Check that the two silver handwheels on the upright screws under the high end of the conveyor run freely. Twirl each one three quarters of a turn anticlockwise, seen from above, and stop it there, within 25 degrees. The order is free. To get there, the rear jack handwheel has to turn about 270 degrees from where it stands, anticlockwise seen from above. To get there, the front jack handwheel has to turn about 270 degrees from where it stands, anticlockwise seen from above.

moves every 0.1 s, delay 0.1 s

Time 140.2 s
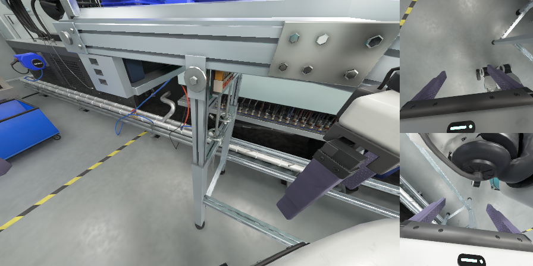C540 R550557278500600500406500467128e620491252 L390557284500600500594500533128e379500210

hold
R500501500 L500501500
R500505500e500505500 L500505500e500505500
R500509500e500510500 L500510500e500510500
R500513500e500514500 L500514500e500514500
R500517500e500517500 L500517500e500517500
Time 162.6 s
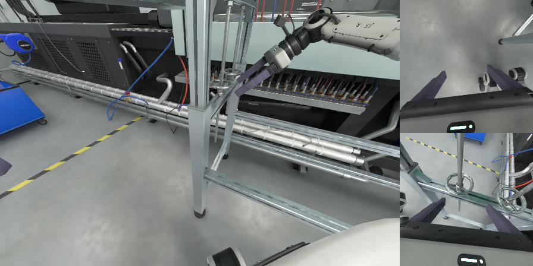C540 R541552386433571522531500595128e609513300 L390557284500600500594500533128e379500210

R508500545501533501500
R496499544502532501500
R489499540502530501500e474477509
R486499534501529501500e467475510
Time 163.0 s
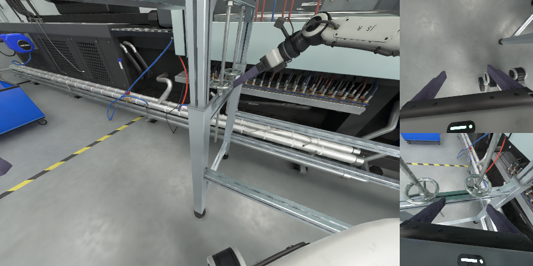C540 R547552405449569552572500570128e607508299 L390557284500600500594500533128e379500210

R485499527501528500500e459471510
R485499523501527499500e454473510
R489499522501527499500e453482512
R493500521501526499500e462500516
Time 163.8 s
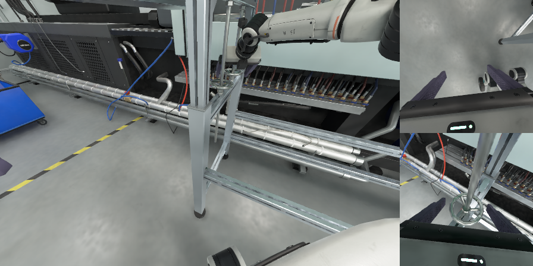C540 R539552425501568574600500499128e578502312 L390557284500600500594500533128e379500210

R501499501501502500460
R499500500500500500460
R499501500500499500471
hold
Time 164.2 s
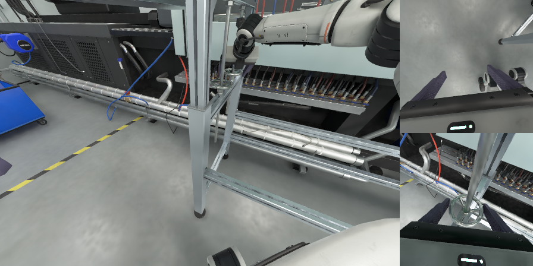C540 R540552425503567574600500496096e578502312 L390557284500600500594500533128e379500210

hold
R499500500500500500500
hold
hold
hold
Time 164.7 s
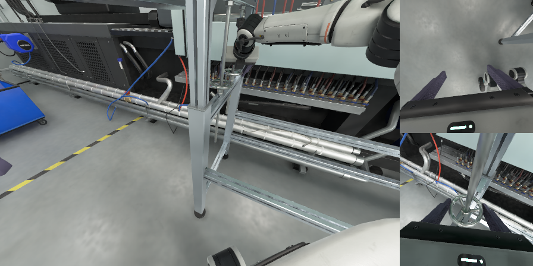C540 R540552425503567574600500496096e578502312 L390557284500600500594500533128e379500210

hold
hold
R497500500500491500500
R496501499500482500500
R494501499500474500500
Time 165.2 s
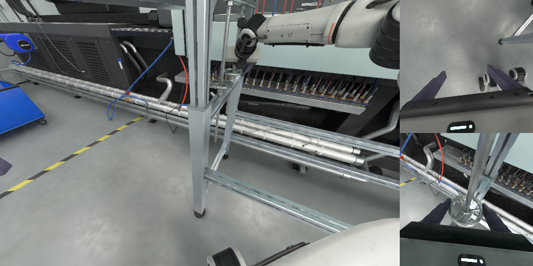C540 R539552425496567574600500505096e580503312 L390557284500600500594500533128e379500210

R493501498499469500500
R493501497499467501500
R493501497500467501500
R494501497500471501500
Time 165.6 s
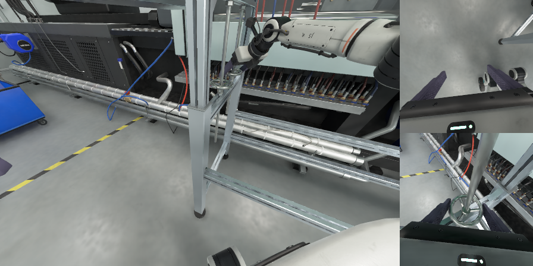C540 R537552424461568562584499554096e591514313 L390557284500600500594500533128e379500210

R496502497499476501500e483510510
R497502497499480501500e472499511
R498503497499485501500e471497509
R499501498499491501521e476499507
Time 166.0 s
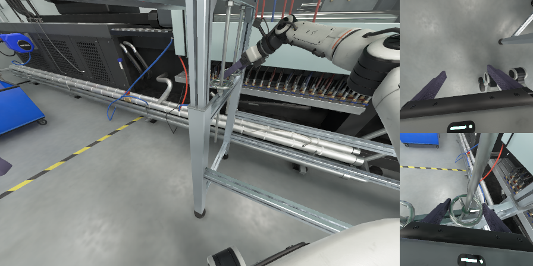C540 R535552423444567548565499576096e585516316 L390557284500600500594500533128e379500210

R499500499499496500500
hold
R500500500
hold
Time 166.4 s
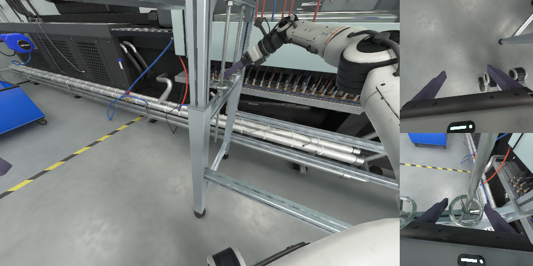C540 R535552423441567545560500580117e578516318 L390557284500600500594500533128e379500210

hold
R501500500500501500500
R501500501500506500500
R502500502500513500500
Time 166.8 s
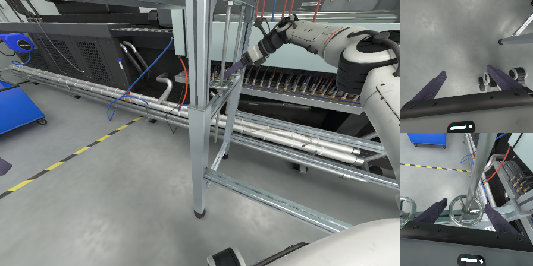C540 R535552423443567547563500577117e580515317 L390557284500600500594500533128e379500210

R503500503500521500500
R504501503500528500500
R505500502500530500500
R506500501500527500500e486472489
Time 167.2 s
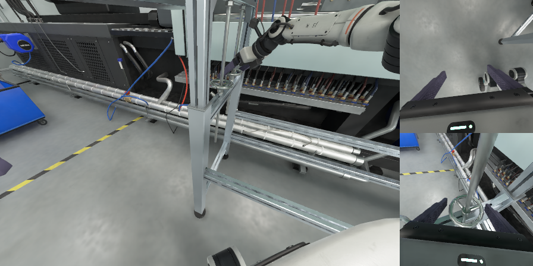C540 R536552424464567565587500548117e583500309 L390557284500600500594500533128e379500210

R506500501499524500500e491489496
R504501501499524500500e495501502
R503500501500524500500e495507507
R504499502501522500500e494511509
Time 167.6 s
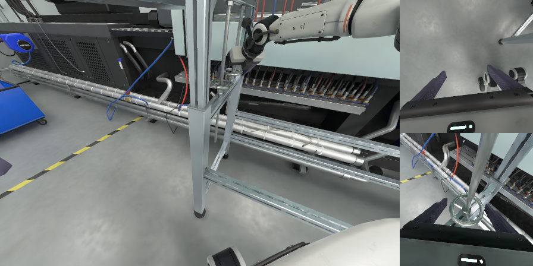C540 R538553425486568572598500519117e581498308 L390557284500600500594500533128e379500210

R505500501500519500469e494513510
R503499501500512500500e496510507
hold
hold
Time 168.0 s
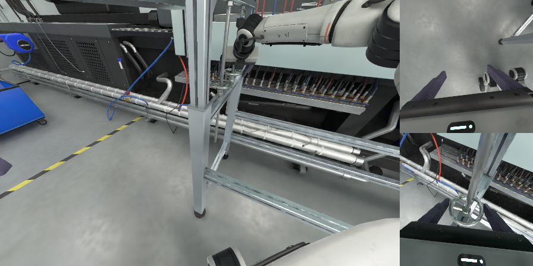C540 R540552425503567574600500496094e578502312 L390557284500600500594500533128e379500210

R499500500
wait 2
R498500500500493500500
R496500500500484500500
R494501499500475500500
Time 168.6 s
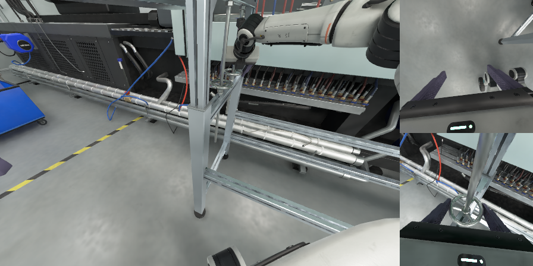C540 R540552425500567574600500500095e580503312 L390557284500600500594500533128e379500210

R493501499500470501500
R493501498500468501500
R493500498500468501500
R494501497500470501500
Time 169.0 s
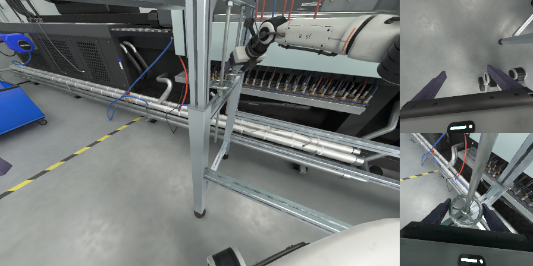C540 R537552425470567568591499541095e591511312 L390557284500600500594500533128e379500210

R495502497499474501500e484513512
R496502497499478500500e473501512
R497502498499484500500e468497511
R498500499499490500522e471497507
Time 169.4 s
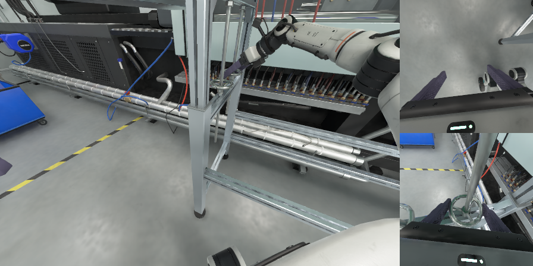C540 R536552423444567549566500575095e583516317 L390557284500600500594500533128e379500210

R499500500499495500500
R499500500
hold
hold
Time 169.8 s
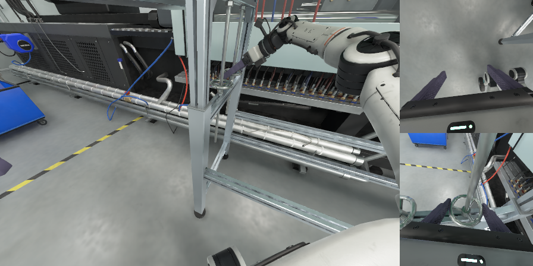C540 R535552423441567545560500580097e579516318 L390557284500600500594500533128e379500210

hold
hold
hold
hold
R502500501500506500500
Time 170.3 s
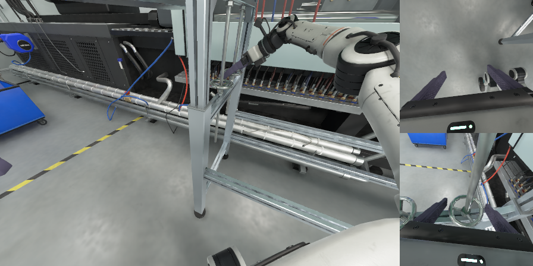C540 R535552423441567545561500580117e578517318 L390557284500600500594500533128e379500210

R503500502500514499500
R504500503500523499500
R504501503500529500500e504460479
R505500502500529501500e489461482
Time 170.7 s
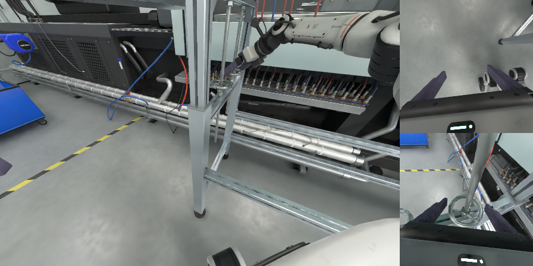C540 R536552424455568558579500561117e585508313 L390557284500600500594500533128e379500210

R506500501500526500500e488475489
R505501501500524500500e493490497
R504500501500524500500e496500502
R503500501500524500500e495507507
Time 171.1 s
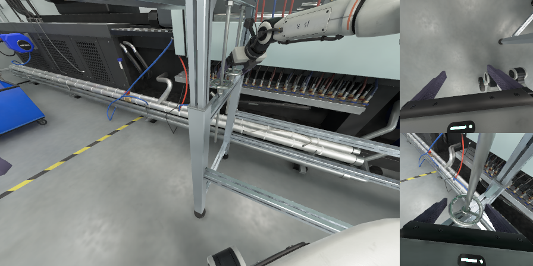C540 R538552425483567572597500523117e581497308 L390557284500600500594500533128e379500210

R504500502500522500500e494512510
R505499502500519500469e494514510
R504499501500511500500e496509506
R501500500501504500500e499503502
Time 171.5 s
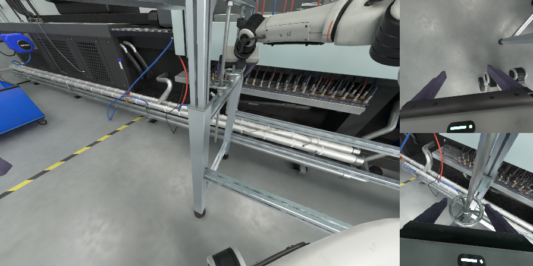C540 R539552425502567574600500497117e579502311 L390557284500600500594500533128e379500210

hold
R500500500500500500500
hold
R499500500500499500500
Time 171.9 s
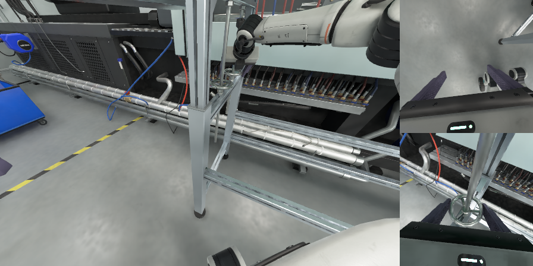C540 R540552425503567574600500496096e579502312 L390557284500600500594500533128e379500210

R498500500500492500500
R496500500500483500500
R495501500499475500500
R493501499499470500500
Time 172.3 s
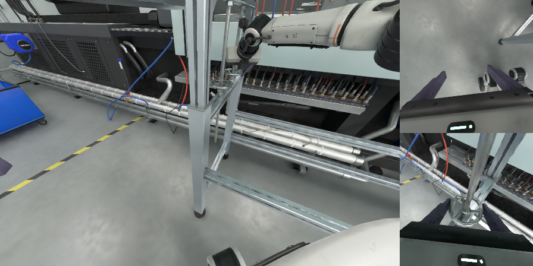C540 R539552425487568572598499519096e586506311 L390557284500600500594500533128e379500210

R493500498500467501500
R493500498500467501500
R494500498500470501500
R495501498500475502500e485512510
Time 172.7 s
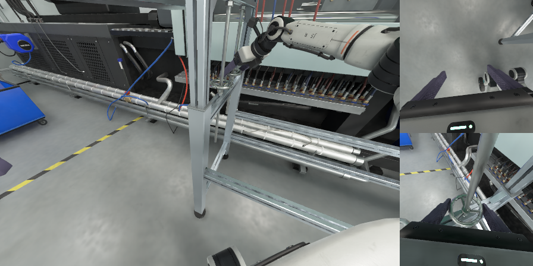C540 R537552424458568560582499558096e591514313 L390557284500600500594500533128e379500210

R496502498500479502500e474500510
R498502498499485501500e470498510
R499501499499491500521e474499507
R499500500500496500500
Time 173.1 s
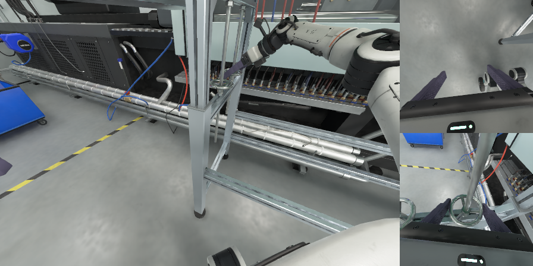C540 R535552423442567546562500578096e582516317 L390557284500600500594500533128e379500210

hold
hold
hold
hold
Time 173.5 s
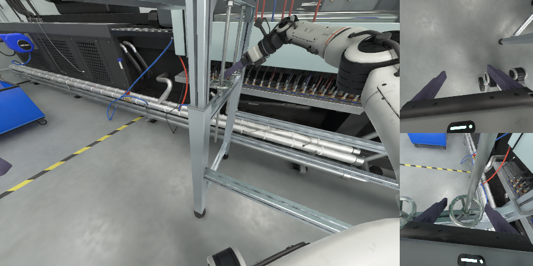C540 R535552423441567545561500580117e579516318 L390557284500600500594500533128e379500210

R501500500
R501500501499505500500
R502500502499512500500
R503500503500521499500
R504500503500528499500
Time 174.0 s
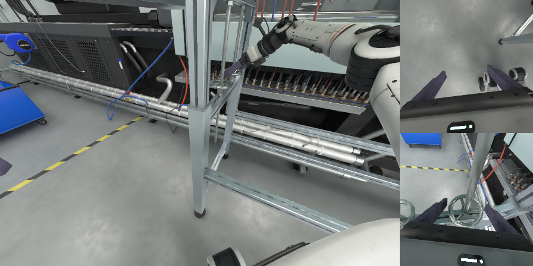C540 R535552424445567550567501574117e582513316 L390557284500600500594500533128e379500210

R505500502500530500500
R506500501500527500500e486470487
R505501501500524500500e491486494
R504501501500524500500e495499501
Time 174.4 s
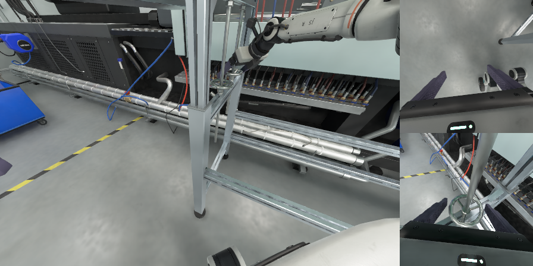C540 R538552425473567569593499537117e581497308 L390557284500600500594500533128e379500211

R504500501500524500500e495506506
R504499501500522500500e494511509
R504499501500520500469e494514510
R504499501501513500500e496510507
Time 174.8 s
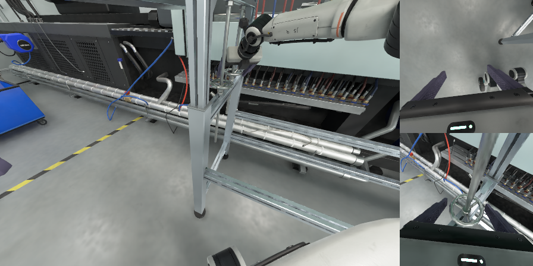C540 R539552425495568574600500508117e580500310 L390557284500600500594500533128e379500210

hold
hold
hold
hold
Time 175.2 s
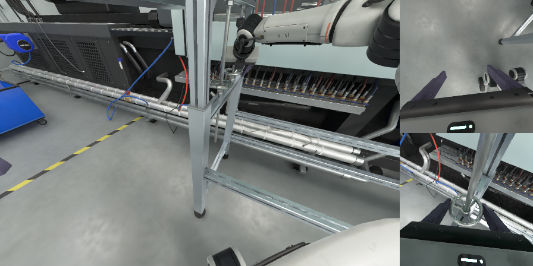C540 R540552425503567574600500496095e579502312 L390556284500600500594500533128e379500210

hold
R498500501500494500500
R497500500500485500500
R495501500499476500500
R494501499499470501500
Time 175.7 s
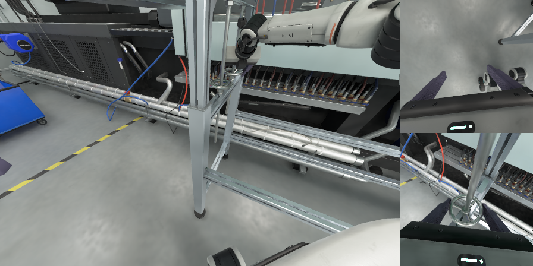C540 R539552425492567574599499511095e585505311 L390556284500600500594500533128e379500210

R493500499500468501500
R494500498500468501500
R494500498500470501500
R495501498500473502500e487515511
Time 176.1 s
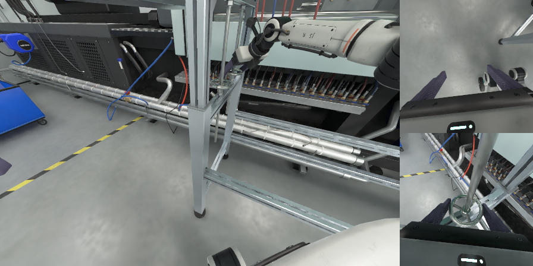C540 R537552424460568562584499555095e591516313 L390556284500600500594500533128e379500210

R496501498500477502500e476503511
R497502498499483501500e469498511
R498500499499489500522e471498508
hold
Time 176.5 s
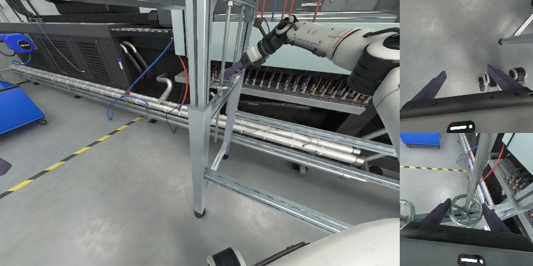C540 R536552423443567548564499577095e583516317 L390557284500600500594500533128e379500211

hold
R500500501500500501500
hold
R500500500
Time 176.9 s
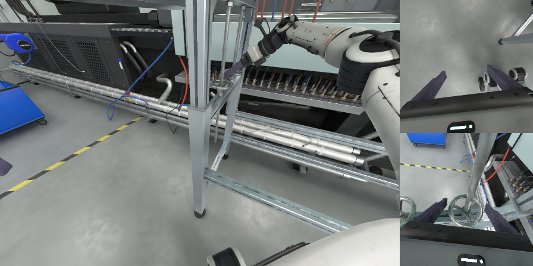C540 R535552423441567545561500579117e579516318 L390557284500600500594500533128e379500210

hold
hold
hold
R501500500500503500500
R502500501499509499500
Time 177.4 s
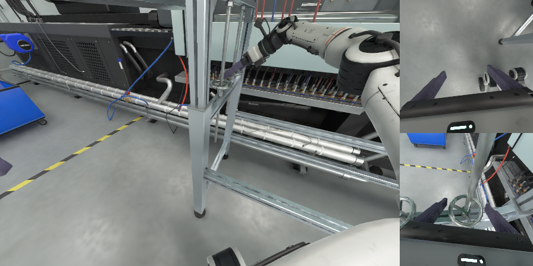C540 R535552423441567545561500579117e579516318 L390557284500600500594500533128e379500210

R503500502499517499500
R502500503500523500500e512468481
R504500502500525500500
R505500502500525500500e491470486
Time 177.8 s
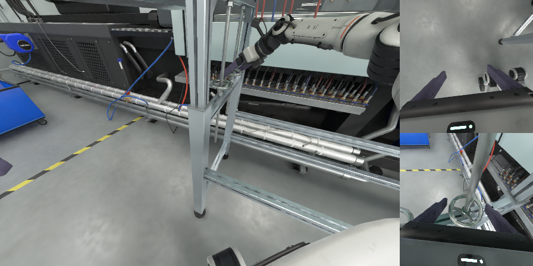C540 R536552424453567557578500563117e585507312 L390557284500600500594500533128e379500210

R505500502500522500500e489479491
R503501501500518500500e492489496
R502500501500516500500e495496499
R502500500500516500500e497501502
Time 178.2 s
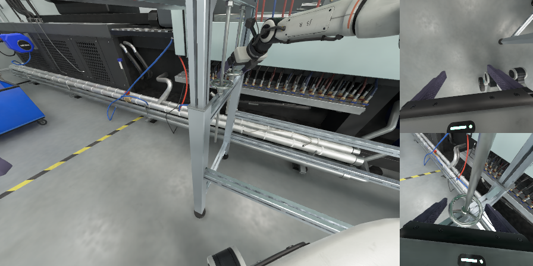C540 R538553425474567570594500535117e581497308 L390557284500600500594500533128e379500210

R503501500500519500500e496506505
R504500501500520500500e495510508
R504499501500517500500e495511509
R504499501500513500468e495510508
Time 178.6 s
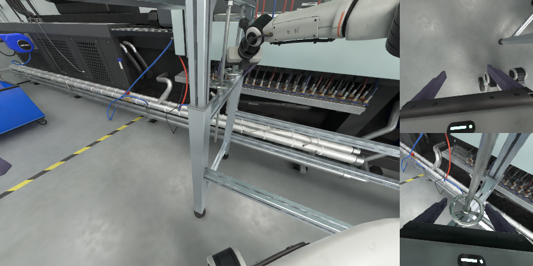C540 R539552425496567574600500505117e579501311 L390557284500600500594500533128e379500210

R502500501500508500500e497508505
hold
hold
hold
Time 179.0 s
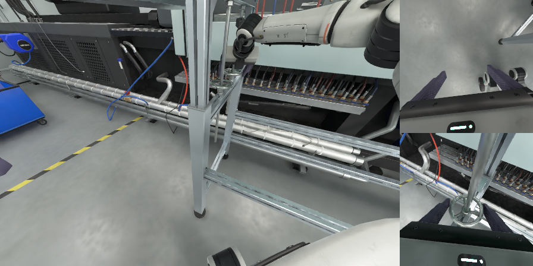C540 R540552425504567574600500495095e578503312 L390557284500600500594500533128e379500210

hold
R499500500500499500500
R498500500500494500500
R497500500500488501500
R496501499500481501500
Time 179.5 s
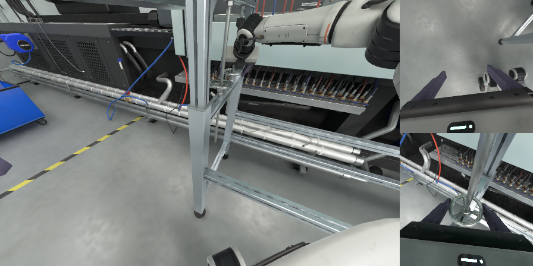C540 R540552425501567574600500499095e579503312 L390557284500600500594500533128e379500210

R495501499500477501500
R495501499500476501500
R495500499500477501500
R495500498500478501500
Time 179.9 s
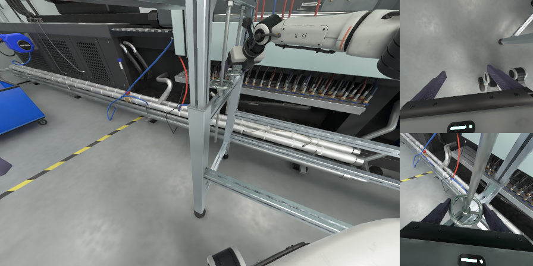C540 R538552425475568569594499534095e590510312 L390557284500600500594500533128e379500210

R496501498500479501500e504515504
R496501498500479501500e497511505
R496501498500480501500e491509507
R497501498499482501500e484508509
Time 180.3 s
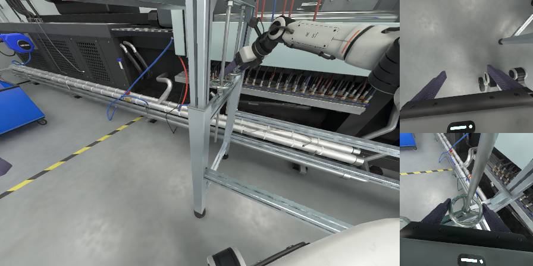C540 R536552424457567560581499559095e591515313 L390557284500600500594500533128e379500210

R498502498499484501500e478504510
R498503498499488501500e476500510
R499501499499492501533e477499507
R499500499499495500500
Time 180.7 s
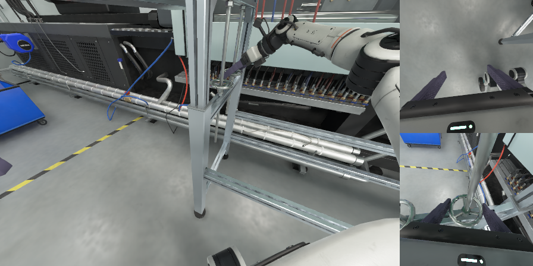C540 R535552423443567548564499577095e583516317 L390557284500600500594500533128e379500210

hold
hold
hold
R500500500500500500500
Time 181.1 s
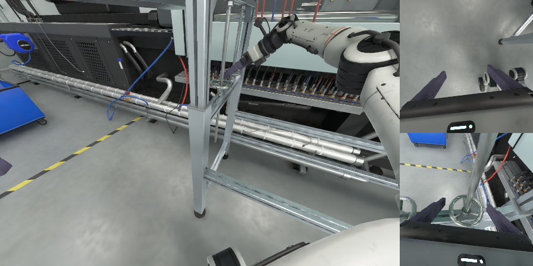C540 R535552423441567545561500580128e579516318 L390557284500600500594500533128e379500210

hold
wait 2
R509500494
R520500486
R535500475
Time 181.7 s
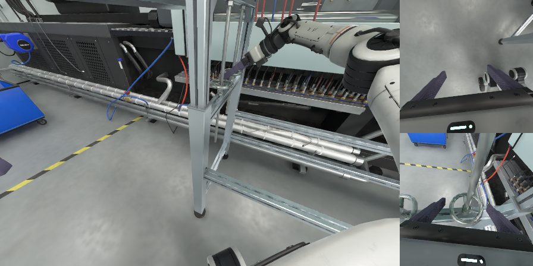C540 R539552420441567545561500579128e585514315 L390557284500600500594500533128e379500210

R545501466 L500500500
R551500461499499500500
R548500463499498500500
R537501471
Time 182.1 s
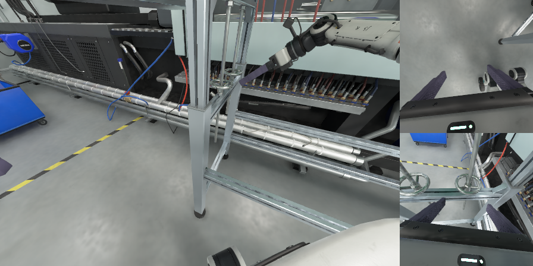C540 R557552407441567545560500580128e604511304 L390557284500600500594500533128e379500210

R525501481
R513501491
hold
hold
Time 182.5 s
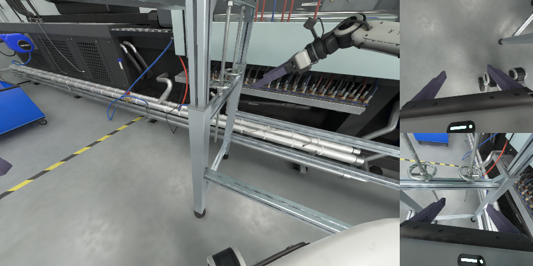C540 R566552400440567545560500580128e614514295 L390557284500600500594500533128e379500210

hold
hold
R500500499
hold
R500500500
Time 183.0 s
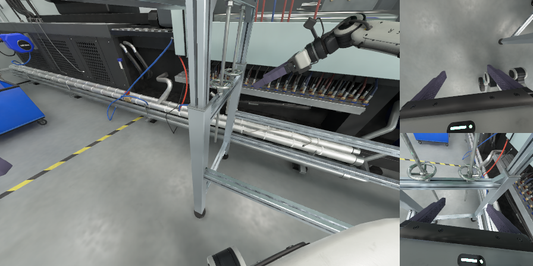C540 R566552400441567544560500580128e614513295 L390557284500600500594500533128e379500210

hold
hold
hold
hold
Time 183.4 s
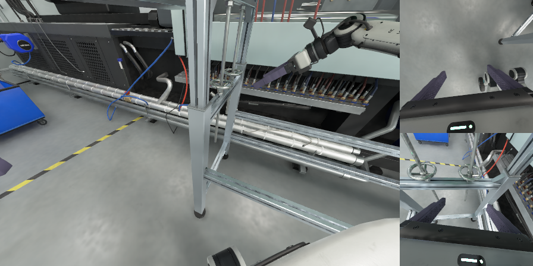C540 R566552400441567544560500580128e614513295 L390557284500600500594500533128e379500210

hold
hold
hold
